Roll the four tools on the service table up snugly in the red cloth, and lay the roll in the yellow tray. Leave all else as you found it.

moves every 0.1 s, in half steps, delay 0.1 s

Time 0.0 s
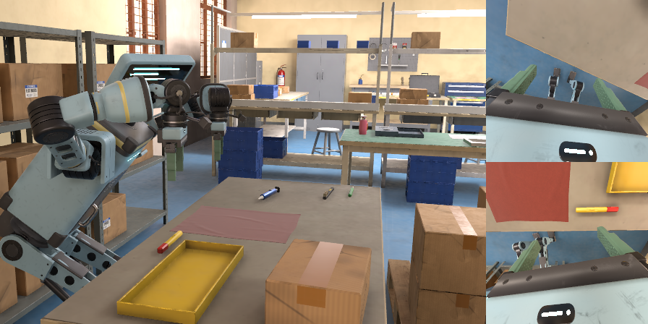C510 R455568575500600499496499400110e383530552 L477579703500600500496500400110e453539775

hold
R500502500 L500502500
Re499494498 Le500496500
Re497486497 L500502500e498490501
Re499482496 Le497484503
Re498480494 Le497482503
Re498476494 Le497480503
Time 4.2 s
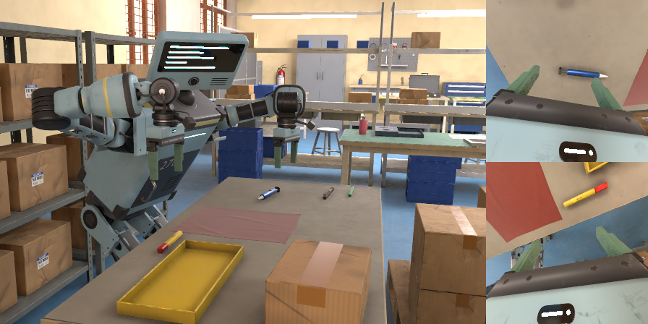C510 R446566570501600499462499408106e371531577 L539582677500600499439499421101e541533754

R444494503501486502500e481592487 L545512506500526500500
R463498503501490502500e492558494 L530508504500518500500
R476498502500492503500e490522501 L521504503502512499500
R479498503498492501500e485500507 L518506503502510499500
R476500502498492501500e473488515 L518506503500510500500
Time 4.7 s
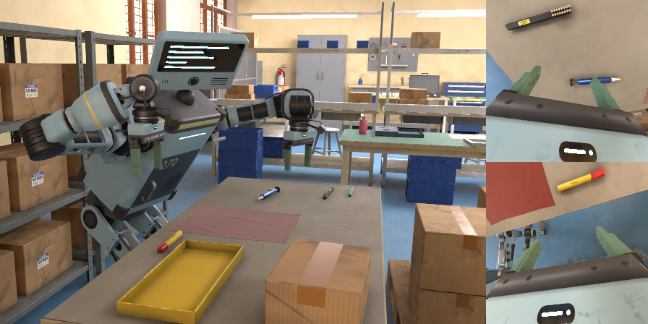C510 R436565571500600499471500404106e367545576 L548584678500600500426500432096e542535755

R473498502500492500500 L520506501500510500500
R474504504501492502496 L524506503500514500495
R475528511501482502500e452448542 L538510504500524500500
R482552519500474500497e451452545 L556516507499532498496
R500562524500474500500 L562518507499536498500
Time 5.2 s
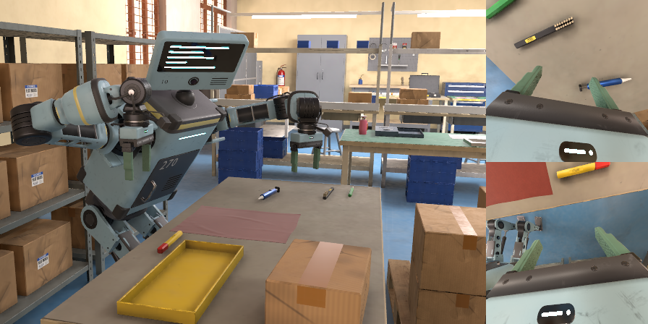C510 R429569572500600500482500402099e358537582 L555586679500600500417500444087e542537755

R521566524500478500500 L562518507500536500495
R535566528500478500500 L563518506500536500500
R541560536502478499496 L565516508500536500495e500508487
R552550548502476499500 L563516509500536500500
R561542558500474500500 L562516507500536497495
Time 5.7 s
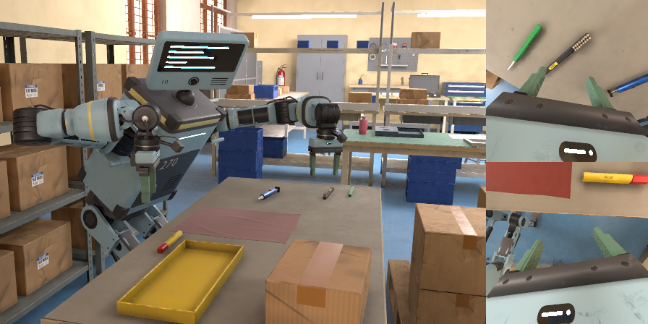C510 R438587582500600500506500400095e362541579 L574591682499600500402499478077e543542752

R569530567499474498500 L562520507500538497500
R574518573500476497495e624618454 L563518506500538500496
R575508575502476499500e636592467 L562516507500536500500
R575504575500474500500e639554480 L562516507502536499495
R570506572500476500500e621522490 L559516507500534497500
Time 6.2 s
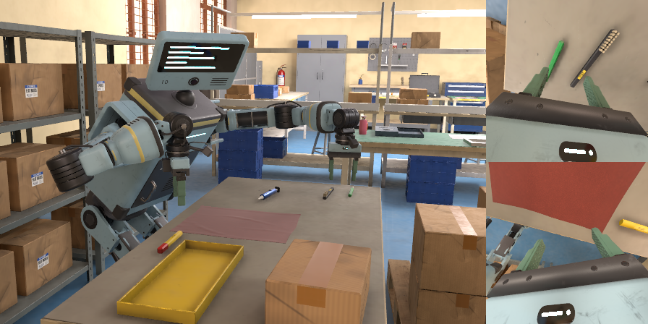C510 R458592601501600500530500405090e395566568 L591596684499600500401499513063e542546742

R563506567500478500496e607502498 L555516505499532498500
R563506567500476500500e600488503 L538508504499522498500
R570506572500474500497e604478508
R574506576502476499500e607468516 L503500500502502499500
R572506578502476499500e602460523
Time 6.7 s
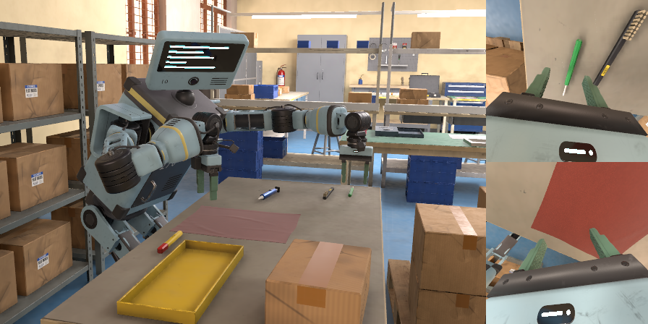C510 R474594618500600499549499413083e418565569 L599598685500600500404500528063e539548733

R571506576502474499500e598454531
R573506575502474499496e594462538
R574506576502474499500e598484550
R575506578502474499497e595498555
R574508576500474500500e590502562
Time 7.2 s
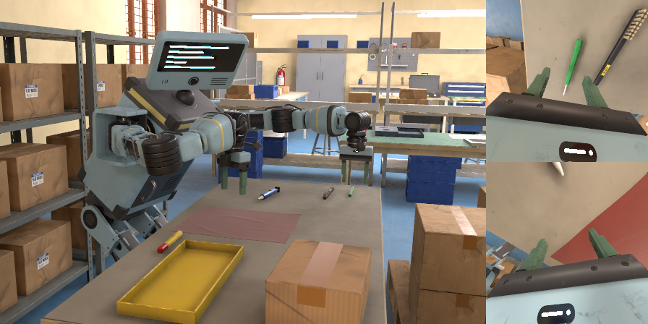C510 R496596641500600500569500428076e451556582 L599598685500600500404500528063e539548733

R575506575502474499500e582500567
R574506576502474499500e576500572
R574508576502474499496e571500576
R574508576502474499500e565500579
R574508573502476499500e559498581
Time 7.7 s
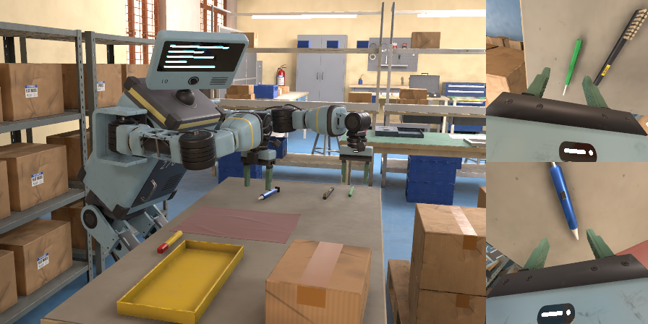C510 R516597662500600500585500447072e471555602 L599598685500600500404500528063e539548732

R551504553502484499500
R522502523502492499500
hold
hold
hold
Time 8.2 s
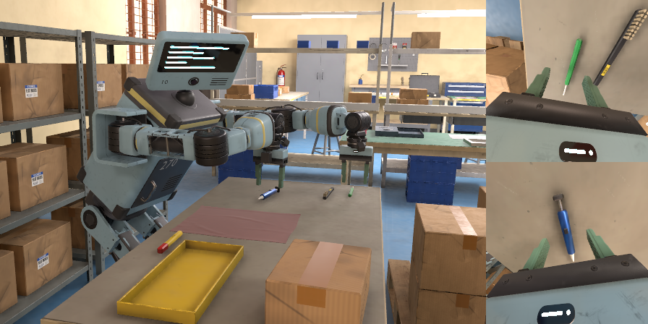C510 R523598669500600500589500454072e476555609 L599598684500600500404500528063e539548732

hold
R500504497500502500500 L496506498
R499520490500504500500 L485520492500502500500
R498536486499504498500 L478536490
R499540490 L485542495500502500500
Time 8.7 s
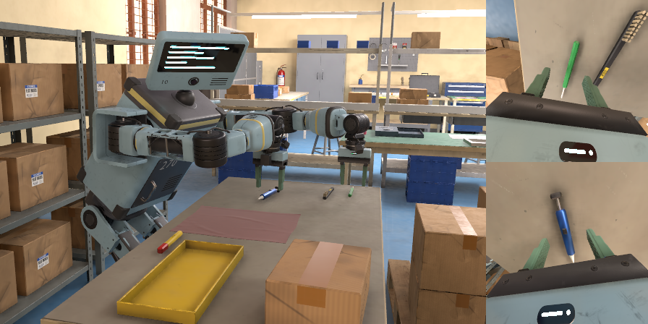C510 R523602667500600500588500452072e475557608 L596602683500600500404500529063e540550736

R500536497500502500500 L496538498
R500524500 L499526498
R500516500 L499516498
R500512500 L500514500
hold
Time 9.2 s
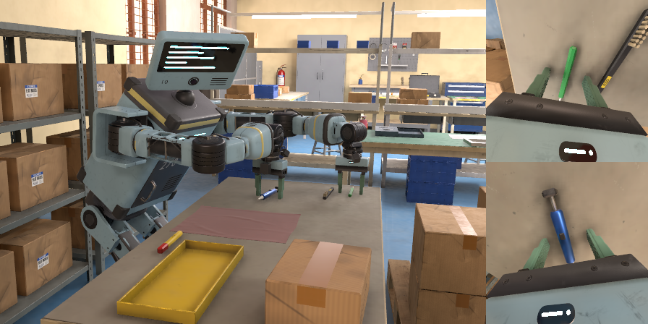C510 R523607667500600500587500451072e475560607 L595607683500600500405500530062e541552737

hold
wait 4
R500500500 L500506500
R500492500500500500460 L500500500500500500460
R500490500500500500460 L500498500500500500460
R500494500500500500460 L500498500500500500460
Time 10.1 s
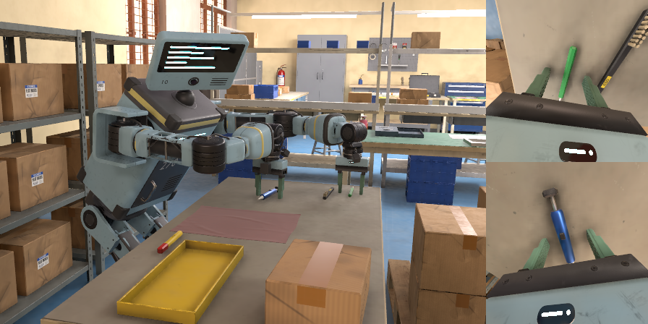C510 R523606667500600500587500451061e475560608 L596607683500600500404500530052e541552738

R500498500500500500460 L499498498500500500460
R500498500500500500460 L500500500500500500470
L500500500
hold
hold
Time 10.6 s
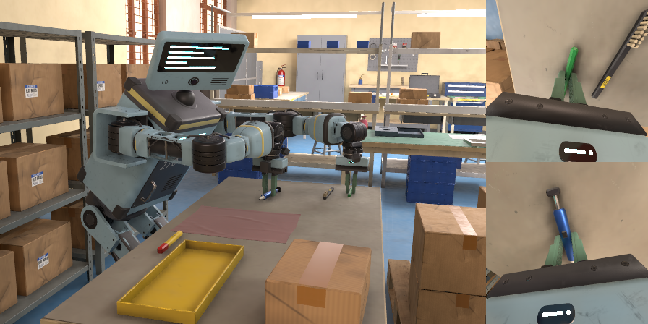C510 R523606666500600500587500451018e475560608 L595607683500600500404500530010e541552737

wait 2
R500466500 L500466500
R500432500 L500430500
R500414500 L500412500
R500422500e501444504 L500422500
R502452499e498456501 L500452500
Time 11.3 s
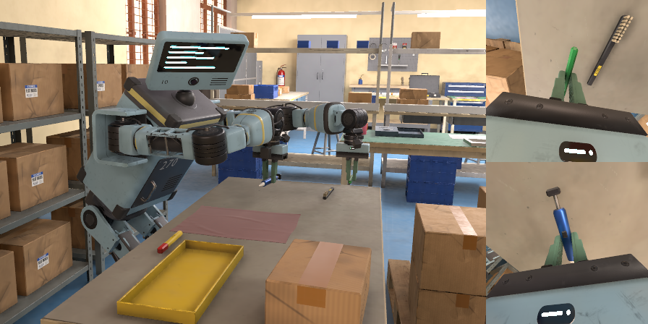C510 R523590667500600500587500451018e475550608 L595591683500600500405500530010e539545735

R500484500e500478503
R500500500e500498500 L500500500
hold
hold
hold
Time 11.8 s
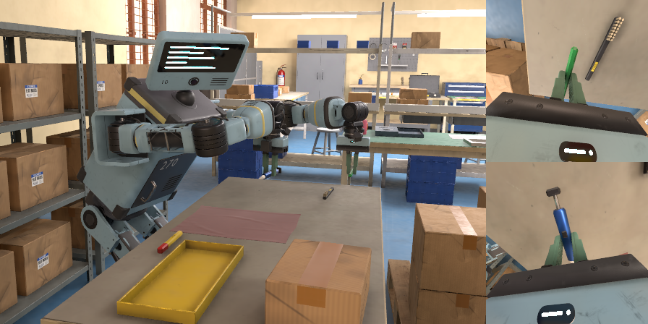C510 R523588667500600500587500451018e475548609 L595589683500600500405500530010e539544735

hold
B500499500
B500497501
B500493502
B500490503
B501486505
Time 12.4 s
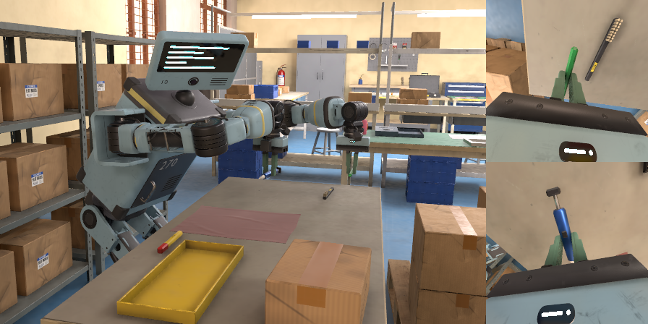C510 R522588665500600500588500452018e475548607 L595589682500600500404500529010e538544733

B501483506
B501480506
B501477507
B502474508
B502472509
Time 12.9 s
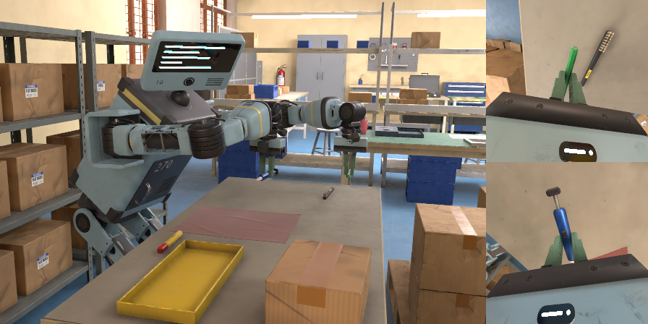C510 R519588658500600500589500454018e473548598 L591589677500600500404500527010e533544726

B502470510
B502468511
B502466511
B502464511
B502463512
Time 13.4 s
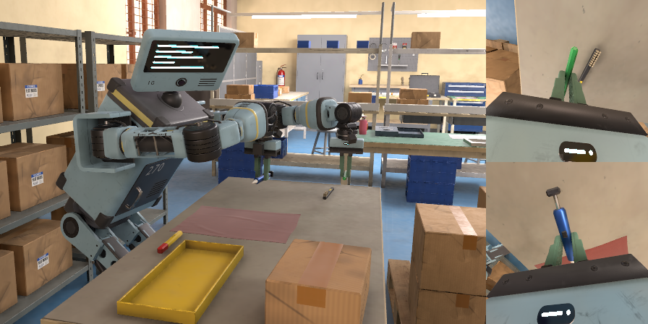C510 R515588647500600500590500457018e471548584 L586589668500600500403500523010e525544715

B502461513
B502461513
B503461512
B503461512
B503461513
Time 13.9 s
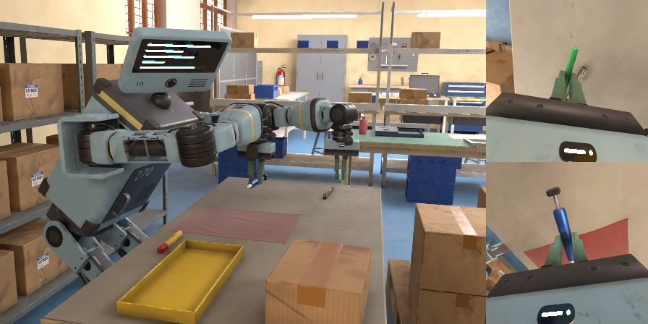C510 R509588632500600500592500462018e469548567 L580589657500600500402500519010e517544701

B502461513
B502462512
B502463511
B502465511
B502467511
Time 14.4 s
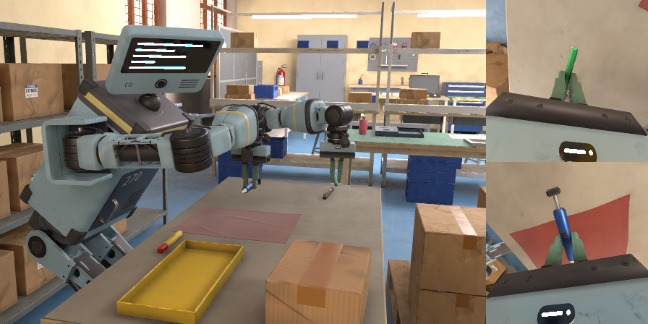C510 R506588619500600500594500465018e468548554 L575589646500600500401500515010e511544689

B502469510
B502471509
B502473509
B502476508
B501479507
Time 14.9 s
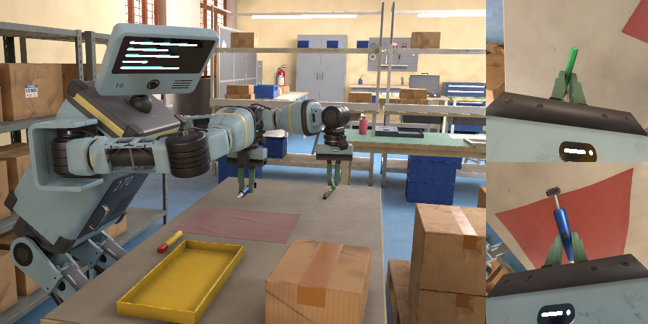C510 R502588606500600500595500469018e467548539 L570589637500600500401500511010e505544676

B501482506
B501485505
B500489503
B500492502
B500496502
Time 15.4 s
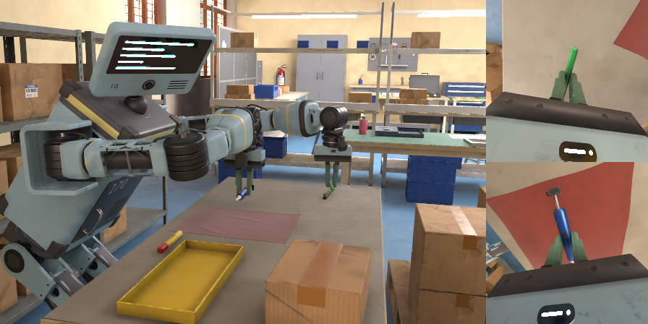C510 R501588601500600500596500471018e467548534 L569589632500600500400500509010e503544671

hold
hold
hold
hold
R498502467 L472502479500502500500
